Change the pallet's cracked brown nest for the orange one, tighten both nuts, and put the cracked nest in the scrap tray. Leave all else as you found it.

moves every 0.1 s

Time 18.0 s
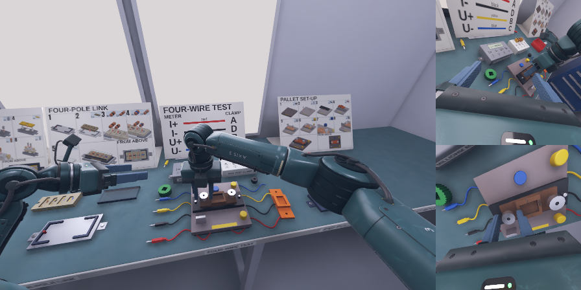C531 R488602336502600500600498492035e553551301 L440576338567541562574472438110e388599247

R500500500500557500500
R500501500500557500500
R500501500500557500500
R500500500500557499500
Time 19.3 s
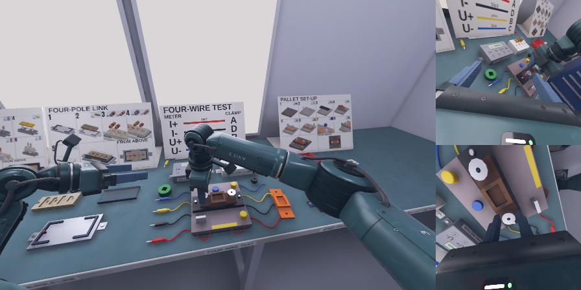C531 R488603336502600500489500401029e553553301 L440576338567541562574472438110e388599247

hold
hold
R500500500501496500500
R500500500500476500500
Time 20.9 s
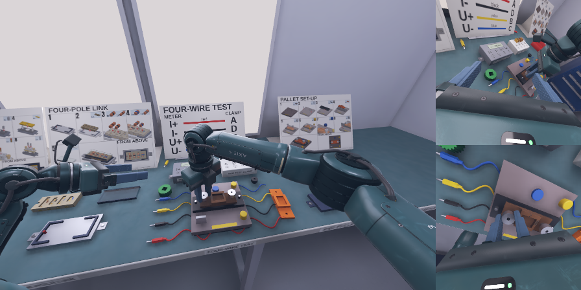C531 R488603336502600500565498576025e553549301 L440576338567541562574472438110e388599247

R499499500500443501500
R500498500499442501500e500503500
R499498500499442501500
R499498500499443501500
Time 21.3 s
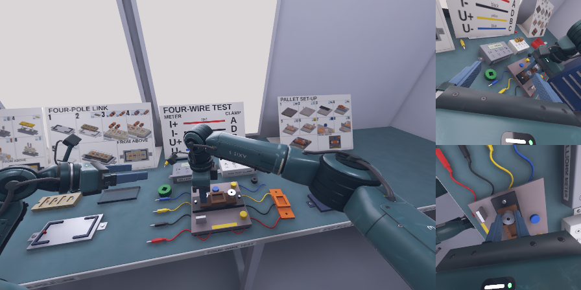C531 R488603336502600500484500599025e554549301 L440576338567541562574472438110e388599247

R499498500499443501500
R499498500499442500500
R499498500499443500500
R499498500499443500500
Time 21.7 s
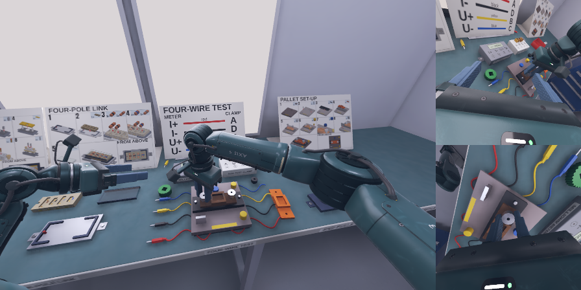C531 R488603336502600500414502552025e554548301 L440576338567541562574472438110e388599247

R499498500499442500500
R499498500499443500500
R499498500499447500500
R499498500500467500500
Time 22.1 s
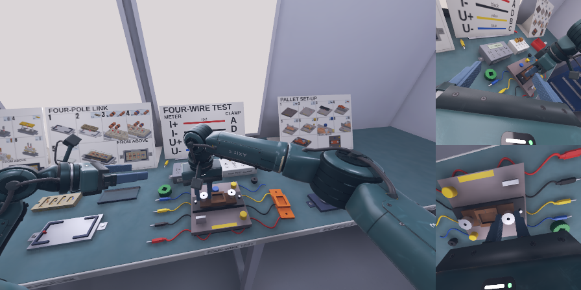C531 R488603336502600500405502470025e553547301 L440576338567541562574472438110e388599247

R499498500500488500500
hold
hold
R499498500500500500510
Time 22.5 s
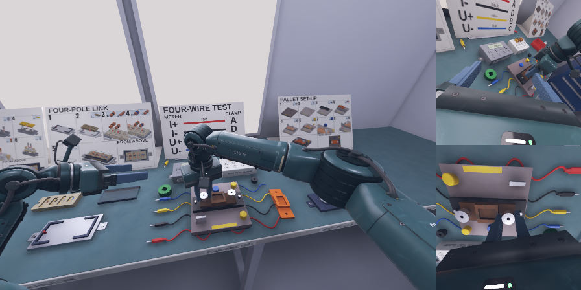C531 R488603336502600500409502459025e553547301 L440576338567541562574472438110e388599247

hold
hold
hold
R501500500500505500500
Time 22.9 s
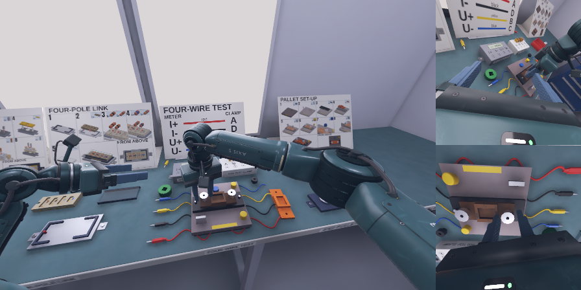C531 R488602336502600500408502460035e553547301 L440576338567541562574472438110e388599247

R501500500500525500500
R500500500500546500500
R500501500500555500500
R500501500500557500500
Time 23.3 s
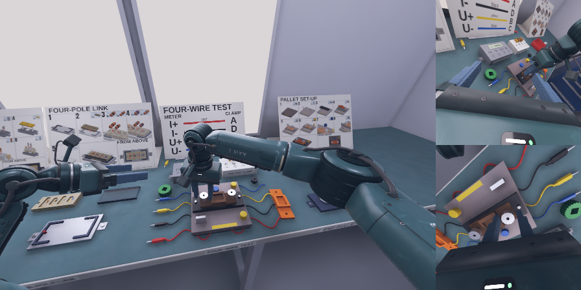C531 R488602336502600500404502527035e553547301 L440576338567541562574472438110e388599247

R500500500500557500500
R500500500500558500500
R500500500500558499500
R500500500501557499500e501505499
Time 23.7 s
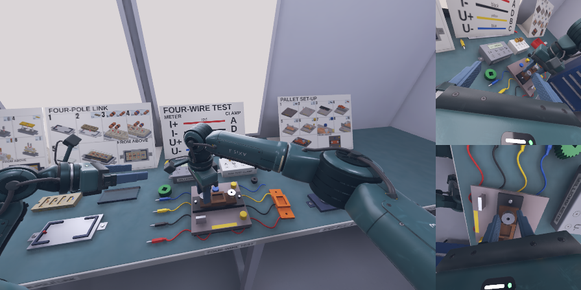C531 R488602336502600500459501591035e553548301 L440576338567541562574472438110e388599247

R500500500501557500500
R500501500500558500500
R500501500500557500500
R500500500500557500500
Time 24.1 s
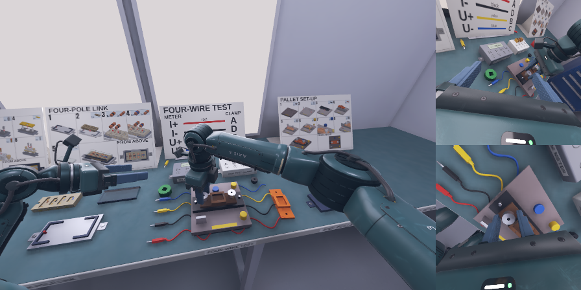C531 R488603336502600500543499590035e553550301 L440576338567541562574472438110e388599247

R500500500500557500500
R500500500500558499500
R500500500500558499500
R500500500500557499500
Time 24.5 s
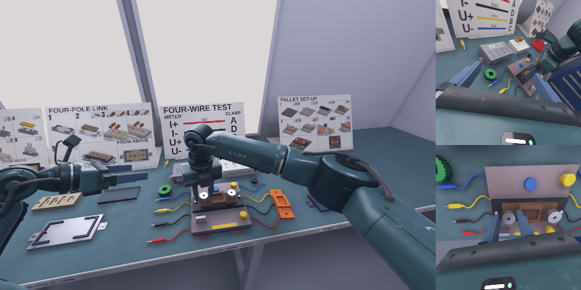C531 R488603336502600500597498524035e553550301 L440576338567541562574472438110e388599247

R500500500501557500500
R500500500501556500500
R501501500500557500500
R500501500500558499500e499506499
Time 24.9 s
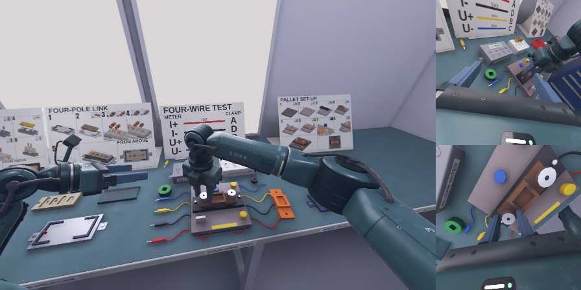C531 R488603336502600500581499442035e554551301 L440576338567541562574472438110e388599247

R500500500500557499500
R500500500500557500500
R501500500500558500500
R500500500500553500500
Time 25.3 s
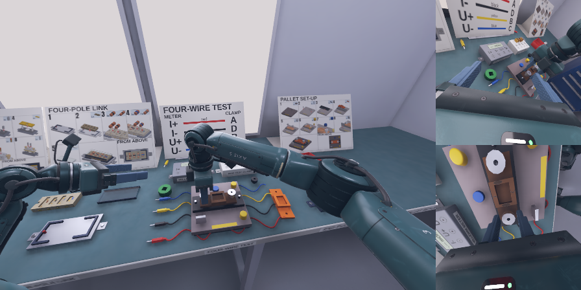C531 R488602336502600500509500400035e553553301 L440576338567541562574472438110e388599247

R499500500500533500500
R500500500500512500500
hold
R500500500
hold
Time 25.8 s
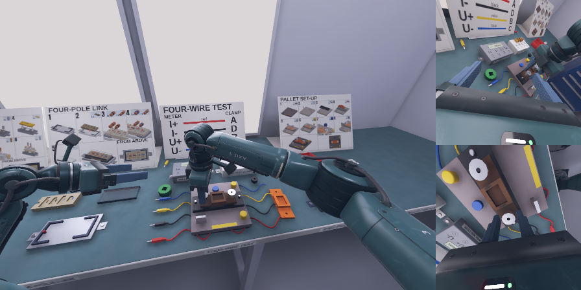C531 R488602336502600500489500401035e553553301 L440576338567541562574472438110e388599247

hold
hold
hold
R499500500
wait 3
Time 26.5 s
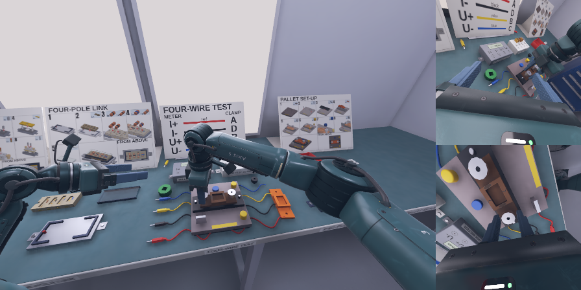C531 R488602336502600500489500401035e553553301 L440576338567541562574472438110e388599247

R500500500500500500465
hold
hold
hold
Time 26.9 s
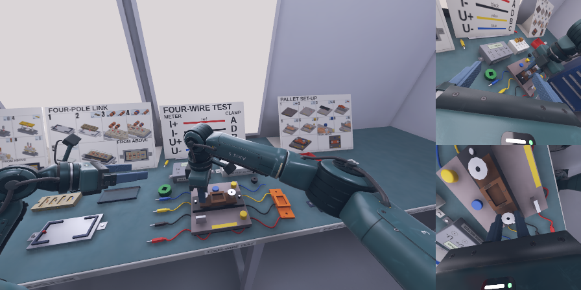C531 R488602336502600500489500401026e553553301 L440576338567541562574472438110e388599247

R500500500500487500500
R500500500500464500500
R500500500500448500500
R500500500500444500500
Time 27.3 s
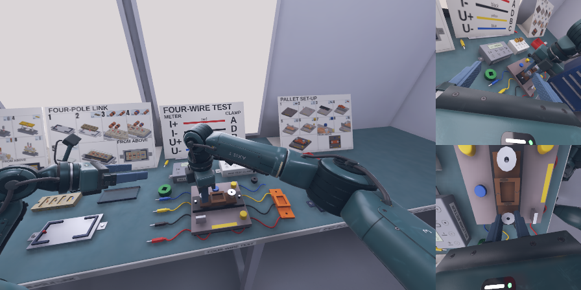C531 R488602336502600500545499411025e553552301 L440576338567541562574472438110e388599247

R500500500500443500500
R500500500499442500500
R500499500499442500500
R500499501499442500500
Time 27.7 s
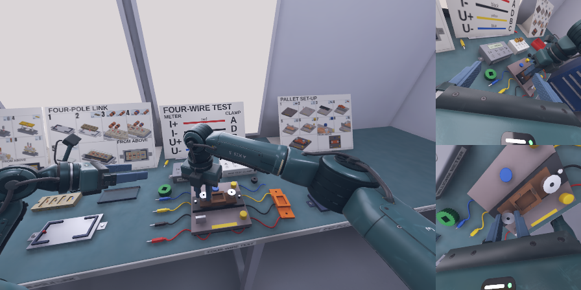C531 R488602336502600500597498477025e553550301 L440576338567541562574472438110e388599247

R499499501500442501500
R499499501500443501500
R499499501500442501500
R499499501500442501500
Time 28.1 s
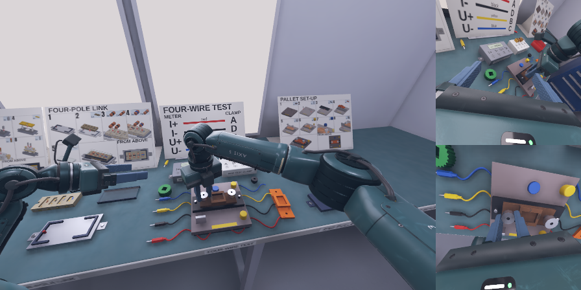C531 R488602336502600500580498560025e553549301 L440576338567541562574472438110e388599247

R498499500499443501500
R498499500499443501500
R498499500499442501500
R498498500499442501500
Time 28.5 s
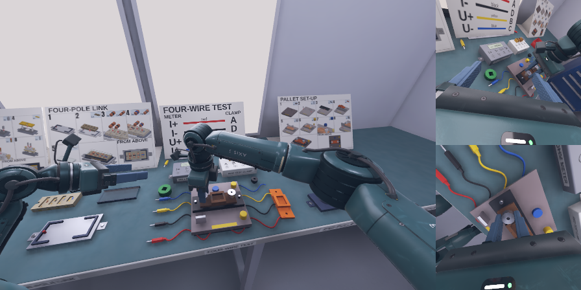C531 R488602336503600500505499600025e553548301 L440576338567541562574472438110e388599247

R498498500499443501500
R498498499499443501500
R498498499499442501500
R498498499498442501500
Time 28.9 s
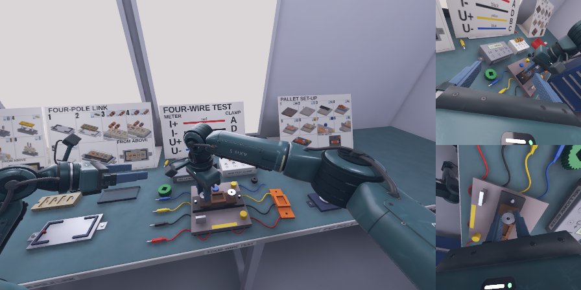C531 R488602336502600501427501569025e554547301 L440576338567541562574472438110e388599247

R498498499498442501500
R498498499499442500500
R498498499499443500500
R498498498499442500500
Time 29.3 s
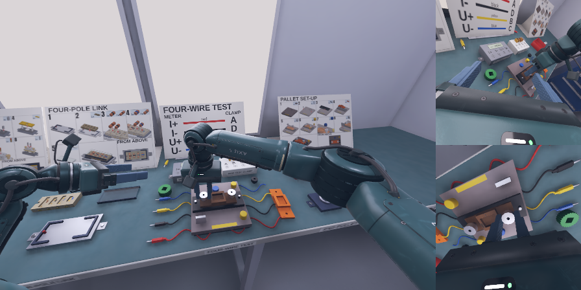C531 R488602336502600500401502489025e554547301 L440576338567541562574472438110e388599247

R499498498499456500500
R499498498499479500500
hold
R499498499499499500500
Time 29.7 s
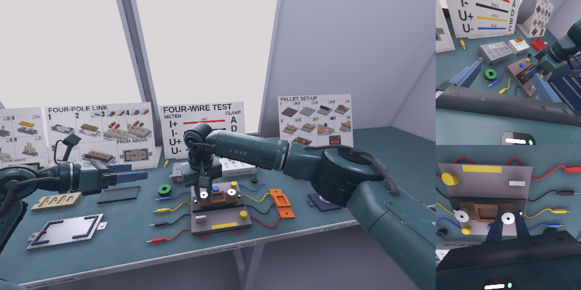C531 R488602336502600500408502460025e554546301 L440576338567541562574472438110e388599247

hold
hold
R499498498500500500510
hold
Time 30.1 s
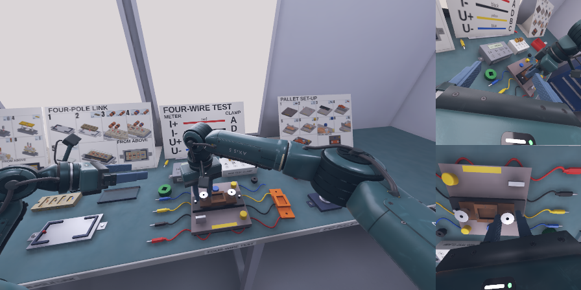C531 R487602336502600500409502459035e553546301 L440576338567541562574472438110e388599247

R500499500
hold
R500500500500514500500
R500500500500537500500
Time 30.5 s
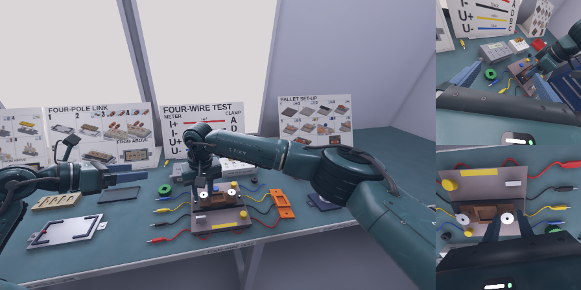C531 R487601336502600500403502475035e553546301 L440576338567541562574472438110e388599247

R501500500500552500500e500506500
R501501500500556500500
R501501500500557500500
R500501500500557500500
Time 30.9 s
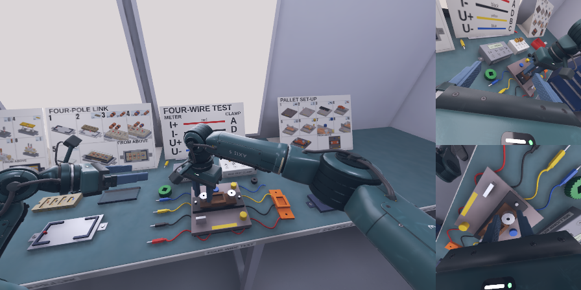C531 R488602336502600500418501557035e554549301 L440577338567541562574472438110e388599247

R500500500500557499500
R500500500500557499500
R500500500501558500500
R500500500501557500500
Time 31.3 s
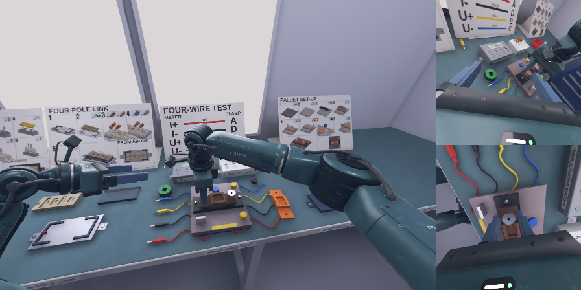C531 R488603336502600500490500600035e554549301 L440577338567541562574472438110e388599247

R500500500500557500500
R500501500500557500500
R500501500500557499500
R500500500500557499500
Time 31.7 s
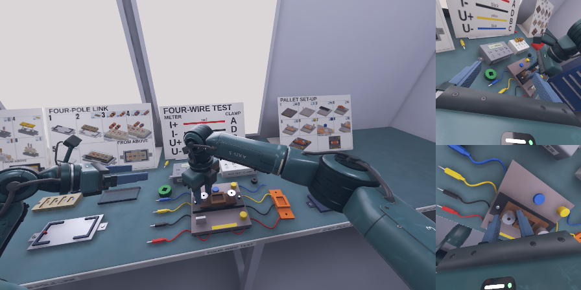C531 R488603336502600500570499572035e553550301 L440577338567541562574472438110e388599247

R500500500500557500500
R500500500501558500500
R500500500501557499500
R500500500500557499500
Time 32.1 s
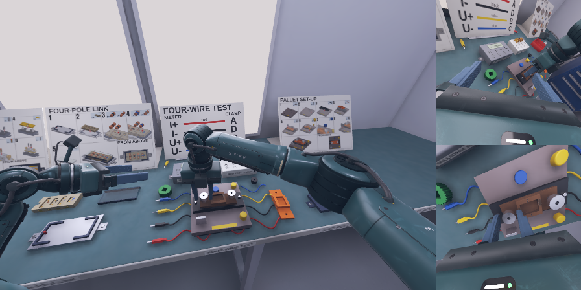C531 R488603336502600500600498493035e553550301 L440577338567541562574472438110e388599247

R500500500500558500500
R500500500500558500500
R500501500500557500500e499507500
R500501500500557500500
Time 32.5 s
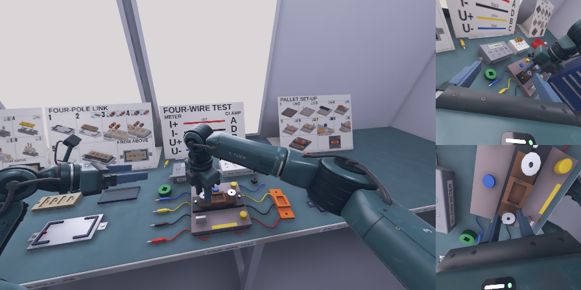C531 R488602336501600500558499419035e553551301 L440576338567541562574472438110e388599247

R500500500500557499500
R501499500500557499500
R500500500500544500500
R500500500500521500500
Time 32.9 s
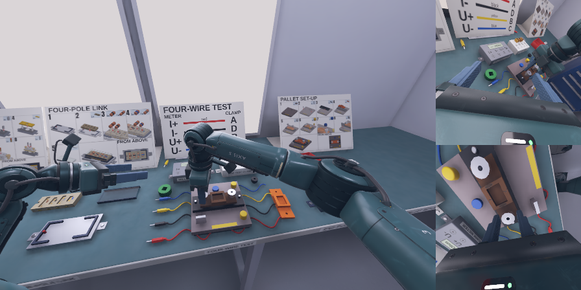C531 R488602336502600500490500400035e553553301 L440576338567541562574472438110e388599247

hold
hold
hold
R500500500500500500465
hold
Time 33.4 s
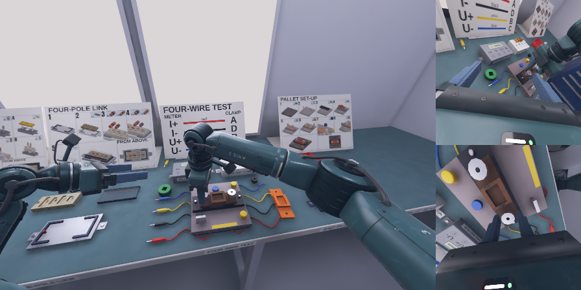C531 R488602336502600500489500401030e553553301 L440576338567541562574472438110e388599247

hold
hold
hold
hold
R500500500500487500500
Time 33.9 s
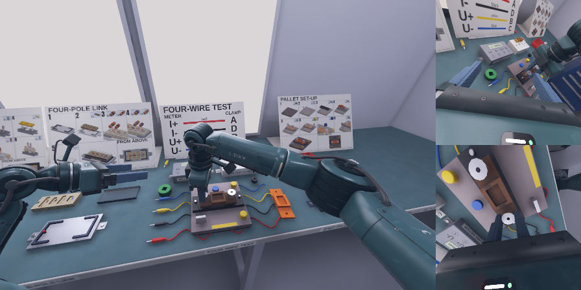C531 R488602336502600500491500400025e553553301 L440576338567541562574472438110e388599247

R500500500500463500500
R500500500500448500500
R500500500500443501500
R500500500499442501500
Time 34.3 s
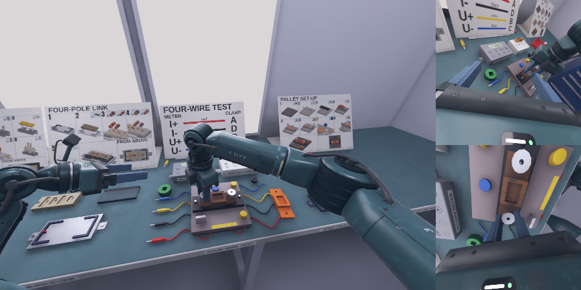C531 R488602336502600500564499423025e553551301 L440576338567541562574472438110e388599247

R499500500499443500500
R499500500500444500500
R499499500500443501500
R499499500499442501500
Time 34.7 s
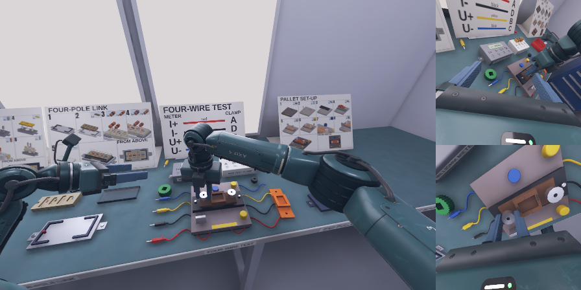C531 R488602336502600500600498498025e553550301 L440576338567541562574472438110e388599247

R499499500499442500500
R499499500500442501500
R499499500500442501500
R499499500500443501500
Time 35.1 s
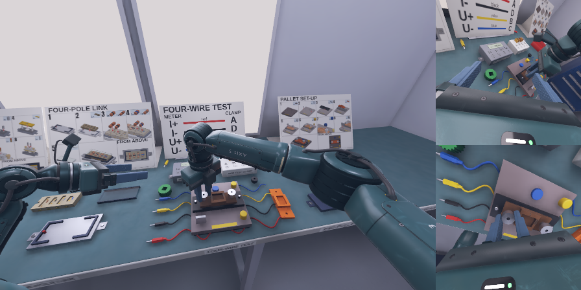C531 R488602336502600500566498576025e553549301 L440576338567541562574472438110e388599247

R498499500499443501500
R498499500499442501500
R498499500499442501500
R498498500499442501500
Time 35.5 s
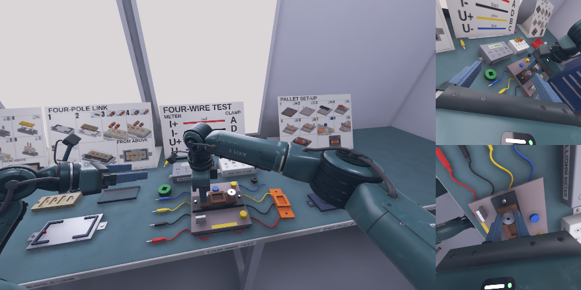C531 R488602336503600501484500599025e553548301 L440576338567541562574472438110e388599247

R498498499499443501500
R498498499499443501500
R498498499499443501500
R498498499499442501500
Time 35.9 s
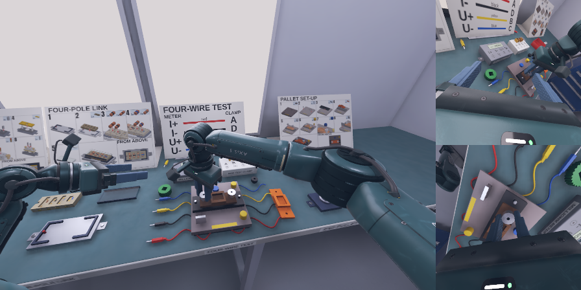C531 R488602336502600501414501552025e554547301 L440576338567541562574472438110e388599247

R498498499499442500500
R498498499499442500500
R499498499499442500500
R499498499499456500500
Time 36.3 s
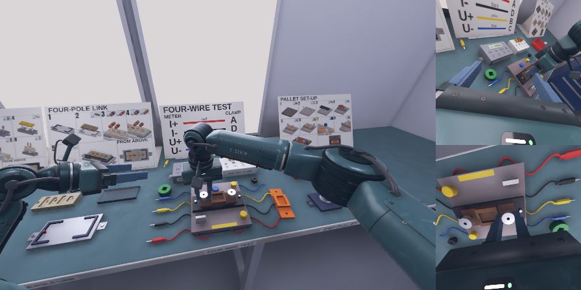C531 R488602336502600501405502470025e554546301 L440576338567541562574472438110e388599247

R499498499499479500500
hold
R499498499499499500500
hold
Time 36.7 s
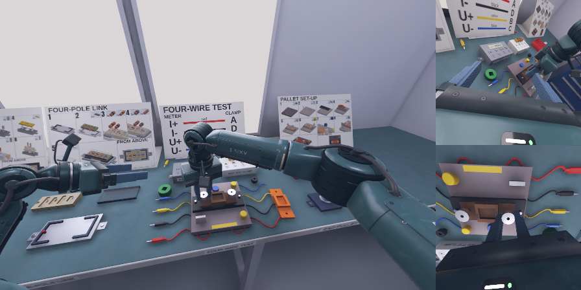C531 R488602336502600500409502459025e554546301 L440576338567541562574472438110e388599247

hold
R499498499500501500510
hold
hold
hold
